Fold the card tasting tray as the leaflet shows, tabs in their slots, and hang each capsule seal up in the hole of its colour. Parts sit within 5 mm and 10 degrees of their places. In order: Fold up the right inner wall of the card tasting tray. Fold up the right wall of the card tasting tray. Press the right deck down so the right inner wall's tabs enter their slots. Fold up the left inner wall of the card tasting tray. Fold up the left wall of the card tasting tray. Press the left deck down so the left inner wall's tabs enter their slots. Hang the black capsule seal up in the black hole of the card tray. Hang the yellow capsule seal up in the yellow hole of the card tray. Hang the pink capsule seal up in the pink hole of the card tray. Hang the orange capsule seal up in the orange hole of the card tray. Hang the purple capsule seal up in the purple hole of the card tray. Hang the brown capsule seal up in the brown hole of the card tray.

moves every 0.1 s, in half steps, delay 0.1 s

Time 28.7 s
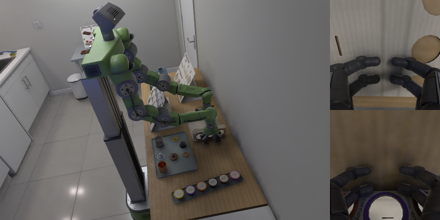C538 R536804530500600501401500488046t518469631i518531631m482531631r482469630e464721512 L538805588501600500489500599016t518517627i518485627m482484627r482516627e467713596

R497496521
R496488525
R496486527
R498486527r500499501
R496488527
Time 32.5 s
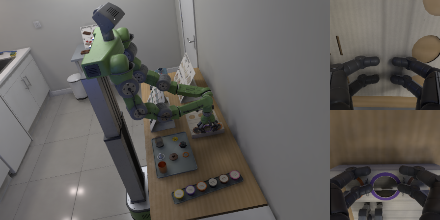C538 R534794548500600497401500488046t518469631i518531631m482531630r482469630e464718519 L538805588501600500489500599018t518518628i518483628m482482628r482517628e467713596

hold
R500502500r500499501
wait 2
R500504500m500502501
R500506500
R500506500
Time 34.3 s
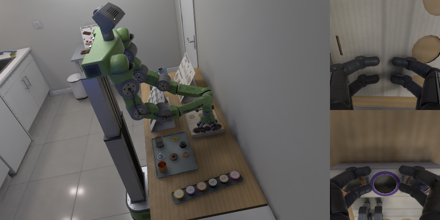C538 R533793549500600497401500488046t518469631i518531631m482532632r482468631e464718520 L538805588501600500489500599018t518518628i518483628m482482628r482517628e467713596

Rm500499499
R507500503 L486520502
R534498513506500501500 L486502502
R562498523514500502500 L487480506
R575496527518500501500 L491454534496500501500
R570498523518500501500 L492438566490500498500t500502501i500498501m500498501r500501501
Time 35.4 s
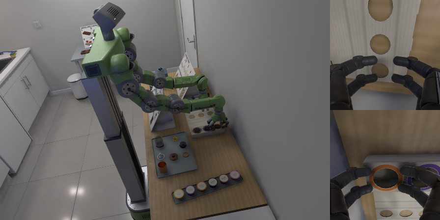C538 R551795556499600510401500488046t518471629i518532628m482531631r482469630e484708524 L534792612502599489488511599025t518521631i518479630m482479631r482520631e458713607

R491522497502500502500t500498503i500499504
R491522497i500499505
Rt500497504 L502500498
Ri500498506
Rt500496504 L500506500
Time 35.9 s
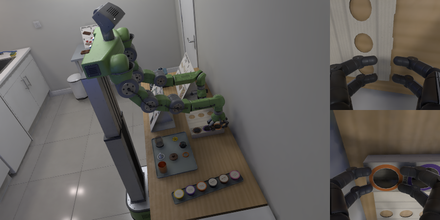C538 R551795556500600510401501488045t518471629i518532628m482531630r482469630e483708524 L533792620502599486488514598026t518521631i518479630m482479631r482521631e459713611

Ri500498506 L500532502
Rt500496504 L503558504
Ri500499506 L503556504
L502538502
Ri500499506 L502524500
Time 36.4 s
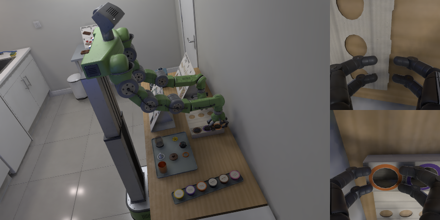C538 R551795556499600509401501488045t518470630i518531629m482531630r482469630e484708524 L533802620501599486488514598026t518521631i518479630m482479631r482521631e462714612

Rt500495504 L502514498
L501508492
Ri500500506 L502504486
L503502481
Rt500495503 L503502481
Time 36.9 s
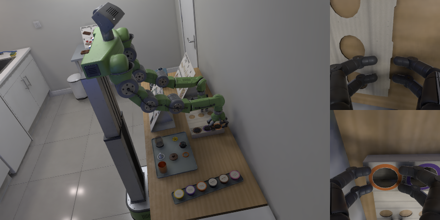C538 R551795556499600509401501488045t518470631i518531630m482531630r482469630e484708524 L533804619502599487488513598026t518521630i518479630m482479631r482521630e462715612

Ri500501506 L504502485
hold
Lt500496499r500498500
Ri500502506 L501504494498500500500t500495499
Rt500495503 Lt500494499r500497499
Re500498498 L501502494t500494498r500496499
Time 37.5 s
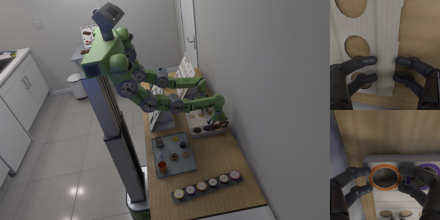C538 R551795556499600509401501488045t518469631i518530630m482531630r482469630e484708524 L533804617502599487488513598029t518524632i518479630m482479631r482523631e462715611

Ri500503506 L501496494t500493498
R493528497 L503488493r500496499
L503480491502500500500t500493497
R491528497i500503506 L502474490508500501500t500493497r500496499
Ri500504506 L504472487510500502500t500493497r500495499
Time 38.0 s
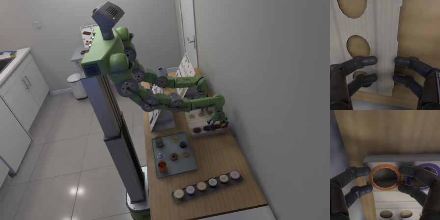C538 R551795556499600509401500488045t518469631i518530630m482531630r482469630e484707524 L533801617502599487488513598027t518523632i518479630m482479631r482522631e461714610

L504470485512500502500t500493497
Rt500494503 L505468481514500502500
L505466477514500502500t500493496r500496498
Ri500505507 L506466471513500504500
L507468467513500504500
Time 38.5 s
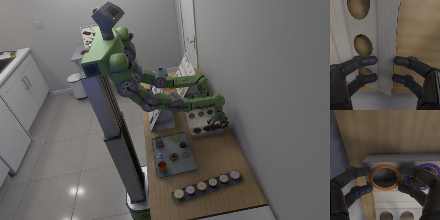C538 R551795556499600509401500488045t518469631i518530630m482531630r482469630e484707524 L534793615501600500488500599025t518521631i518479630m482479631r482521631e459713606

L506470463515500504500
Ri500506507 L508474458517500503500r500498500
Ri500507507 L507480454517500503500t500496498
Rt500495503 L507482452519500503500r500499501
L507488454517500503500t500497499r500500502
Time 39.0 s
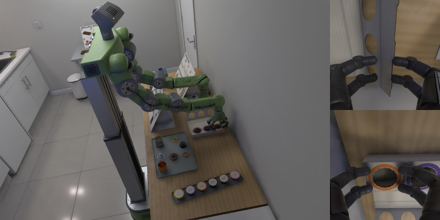C538 R551795556499600509401500488045t518469631i518530630m482531630r482469630e484707524 L535783606499599516488484598024t518519629i518479630m482479631r482519628e460710598

Ri500508507 L506494461512500502500
L504500475507500503500t500498500r500501503
Ri500509507 L503506493500500502500
L499512522486500500500t500499500r500502503
L496520549473500498500r500502503
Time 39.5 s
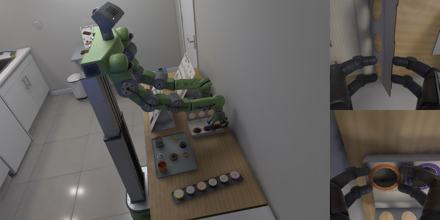C538 R551795556499600509401500488045t518469631i518530630m482531630r482469630e484707525 L535781600498597524489476596024t518519630i518479630m482479631r482519629e462709595

Ri500509507 L495528561467500497500r500502503
Ri500509507 L495534561467500497500t501499499r500502503
Ri500510507 L495544557467500497500
L496554551469500497500t500501500r500500499
L498556539473500496500t499502501
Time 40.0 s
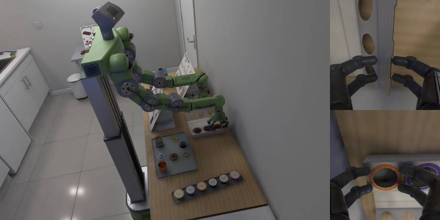C538 R552795556499600509401500488046t518469631i518531630m482531630r482469630e484707524 L534788613501600496488504599023t519519630i518479630m482479631r482522633e459713607

Rt500496503 L500550524477500495500
Re495508495 L500540512483500497500r500500499e507518521
L501530504488500498500
L500516500
hold
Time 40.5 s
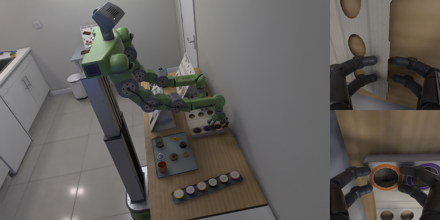C538 R552795556499600509401500488046t518469631i518532630m482531630r482469630e485706525 L534800619503597476489524597025t518521631i518479630m482479631r482521631e461716614

Rt500495503
Li500499501
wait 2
L502502498
L504502497
hold
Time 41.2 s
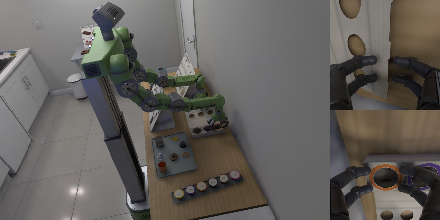C538 R552795556499600509401500488046t518469631i518532630m482531630r482469630e485706525 L533801619503597476489524596026t518521631i518479631m482479631r482521631e461716614

L502502500
Le498518500
hold
hold
hold
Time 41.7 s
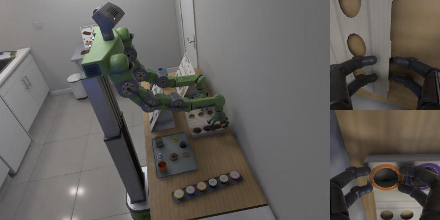C538 R552795556499600509401500488046t518469631i518531630m482531630r482469630e485706525 L534801619503597476489524596026t518521631i518478631m482479631r482521631e461717614

Ri500509508 L501502492502500502500
Rt500495502 L503504483504500501500
L504504475508500501500i500501499
L502504475514498502500
Ri500510508 L503508481521500503500
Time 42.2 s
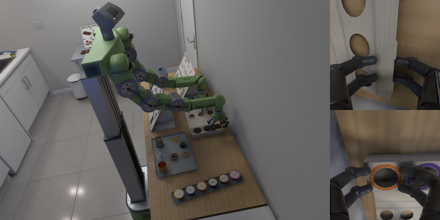C538 R552795556499600509401500488047t518468631i518531630m482531630r482469630e485706525 L534802616502598481489520597025t518521631i518480630m482479630r482522631e461717611

L502512488529500504500
L501512492533500503500i500499501
L501512494533500505500t501499499i500498502r500497499
Rt500497502i500511508 L503508491529500504500t501498498i500497503m500497503
L502502488527500504500i500496503r500496498
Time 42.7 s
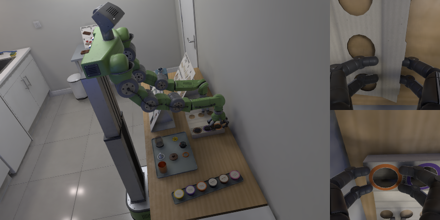C538 R552795556499600509401500488047t519468631i518531630m482531630r482469630e485706525 L534803614500600504488496599025t518523632i518481628m482481629r482524632e462718605

L502498486525500504500t500497498i500495504m500496504r500495498
L501500484525500504500i500494504m500495504
Rt499498502 L503500479523500503500t500496498i500494504m500494504r500494498
Ri500512508 L503500477521500503500t500495497r500494497
L502500475515500504500i500495502r500493497
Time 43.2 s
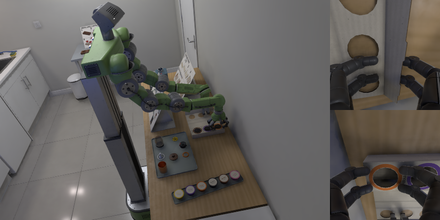C538 R552795556499600509401500488047t518468631i518531630m482531630r482469630e485706525 L535802613498597525488475596027t519523631i518480630m482481631r482524632e464717600

Rt500498502 L502502473509500503500i500496502m500495502
L504500473498500500500t499496498r500494498
Rt500499501 L502498473490500500500t499496499i500499501m500496501
L502500473482500499500i500499500
Rt501499501 L504504471475500498500i500500499
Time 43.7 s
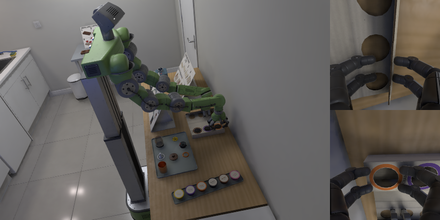C538 R552794556499600509401500488047t518469631i518532630m482531630r482469630e485706525 L535802608497596528488471595028t518521630i518477633m482477632r482521630e465716597

L504506475473500496500i500502498m500502498
L501510482471500496500i500503498m500503498
L500510490475500498500t500499500m500503499r500498500
L501508494480500499500t500500501r500500501
L501506496488500500500t500501501m500501500r500501501
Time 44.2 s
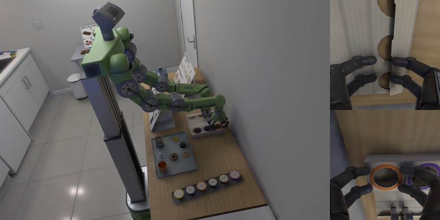C538 R552794556499600509401500488047t519469631i518532630m482531630r482469630e485706525 L536803602500600506488494599024t518518629i518478631m482478631r482517629e463717600

Lr500502501
Lt500502501r500503501
Rt499500501i500510507 Lt500502502r500503502
Lt500503502r500503502
Lr500504502
hold
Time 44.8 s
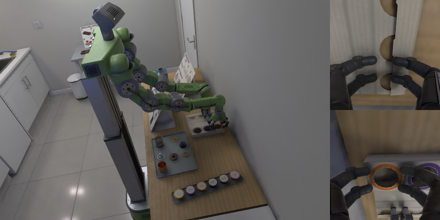C538 R552794556499600509401500488047t518469631i518532630m482531630r482469630e485706525 L536803601500600500488500599024t518519630i518479631m482478631r482519630e463718601

Lt501503502r500504502
Lr500504502
Lt500504502
Lt500504502r500503502
L498502500
Rt501500501 L500492488
L502476471
L505458455
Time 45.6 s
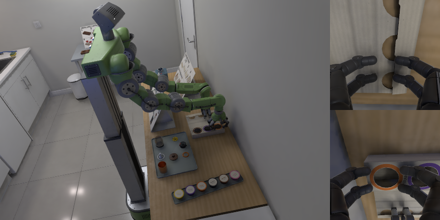C538 R552795556499600509401500488047t518470631i518532630m482531630r482469630e485706525 L536802599500600500488500599029t519523632i518479631m482478631r482523632e463718601

Rt500500502i500509508 L506452450t500498499
L505468467r500498499
Ri500508507 L502490488
Ri500508507
hold
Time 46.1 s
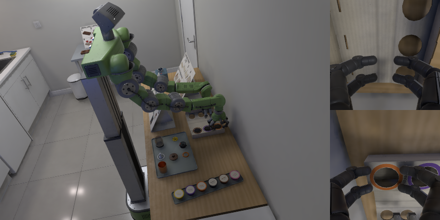C538 R552794556499600509401500488047t519470631i518532631m482531630r482469630e485706525 L537794591500600500488500599027t519522631i518479631m482478631r482522631e462716597

Rt500499501
hold
hold
Rt499499501i500507507
L503488508500520500500t500506500i500494500m500494500r500506500
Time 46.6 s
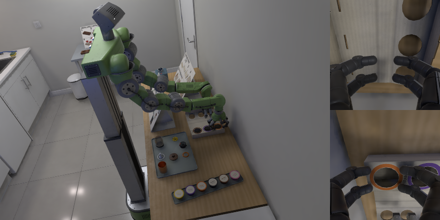C538 R552794556499600509401500488047t519470631i518532631m482531630r482469630e485706525 L537794591500600500488500599027t519522631i518479631m482478631r482522631e462716597

L505466519500552500500t500509500i500490500m500491500r500509500
L508456535500574500500
L512464549500582500500i500495500
L515478558500584500500
Rt500499501 L516486564500584502500
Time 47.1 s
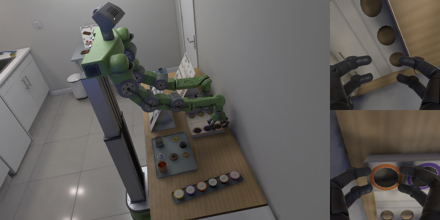C538 R552794556499600509401500488046t518469631i518532631m482531630r482469630e485706525 L539786600501600500543500590045t519531631i518469631m482470631r482530631e462714600

L514496565502584502500
Rt501499501 L516502564502584500500
L515510560500584500500
Ri500507506 L513520559500584500500
L509522543502564500500
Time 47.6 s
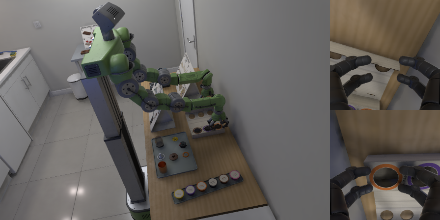C538 R552794556499600509401500488046t519469631i518532631m482531630r482469630e485706525 L543786617500600499594500533045t519531631i518469631m482470631r482531631e467709607

L505512519502532500500
hold
hold
hold
hold
